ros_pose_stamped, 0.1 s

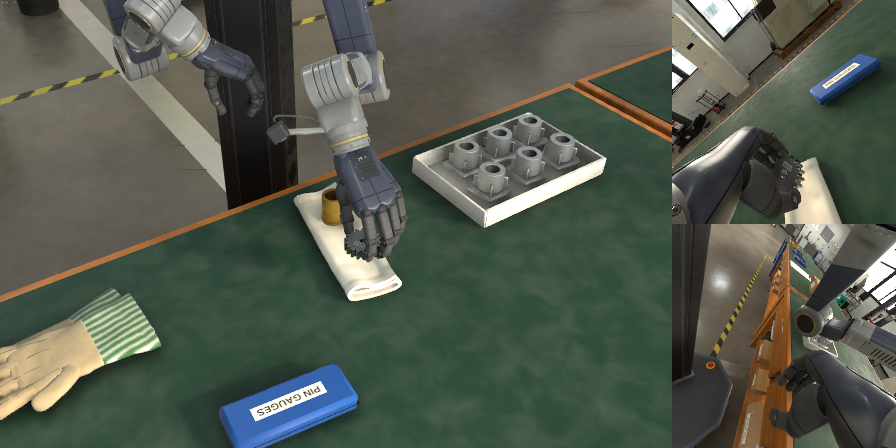R 219 75 133, 0 0 -100, -44 90 0, 32, tips 15 23 124, 21 70 125, 4 70 125, -12 71 121, -27 72 109. L 486 354 87, 1 0 -100, -74 -68 -1, 49, tips 15 -16 124, 21 -79 125, 3 -80 126, -13 -73 121, -28 -75 109. Camera 1316 491 797, -76 -16 -63, -21 98 0
right_pose: {position: {x: 0.2187, y: 0.0753, z: 0.1326}, orientation: {x: 0.225, y: -0.974, z: -0.002, w: 0.001}}
right_gripper: {position: 0.0319}
right_thumb: {thumb_x: 0.0148, thumb_y: 0.0233, thumb_z: 0.1244}
right_index: {index_x: 0.0207, index_y: 0.0701, index_z: 0.1253}
right_middle: {middle_x: 0.0039, middle_y: 0.0703, middle_z: 0.1251}
right_ring: {ring_x: -0.0125, ring_y: 0.0709, ring_z: 0.1213}
right_little: {little_x: -0.0274, little_y: 0.0725, little_z: 0.1088}
left_pose: {position: {x: 0.4859, y: 0.3539, z: 0.0869}, orientation: {x: -0.916, y: 0.402, z: -0.004, w: 0.002}}
left_gripper: {position: 0.0489}
left_thumb: {thumb_x: 0.0148, thumb_y: -0.0157, thumb_z: 0.1242}
left_index: {index_x: 0.0212, index_y: -0.0790, index_z: 0.1254}
left_middle: {middle_x: 0.0032, middle_y: -0.0804, middle_z: 0.1256}
left_ring: {ring_x: -0.0127, ring_y: -0.0727, ring_z: 0.1212}
left_little: {little_x: -0.0276, little_y: -0.0750, little_z: 0.1090}

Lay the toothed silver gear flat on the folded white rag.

right_gripper: {position: 0.0321}
right_thumb: {thumb_x: 0.0147, thumb_y: 0.0226, thumb_z: 0.1242}
right_index: {index_x: 0.0211, index_y: 0.0705, index_z: 0.1248}
right_middle: {middle_x: 0.0039, middle_y: 0.0702, middle_z: 0.1251}
right_ring: {ring_x: -0.0125, ring_y: 0.0712, ring_z: 0.1213}
right_little: {little_x: -0.0273, little_y: 0.0725, little_z: 0.1088}
left_pose: {position: {x: 0.4507, y: 0.3405, z: 0.0663}, orientation: {x: -0.915, y: 0.403, z: 0.000, w: -0.001}}
left_gripper: {position: 0.0340}
left_thumb: {thumb_x: 0.0153, thumb_y: -0.0447, thumb_z: 0.1172}
left_index: {index_x: 0.0204, index_y: -0.0621, index_z: 0.1224}
left_middle: {middle_x: 0.0038, middle_y: -0.0690, middle_z: 0.1234}
left_ring: {ring_x: -0.0124, ring_y: -0.0701, ring_z: 0.1207}
left_little: {little_x: -0.0275, little_y: -0.0749, little_z: 0.1090}
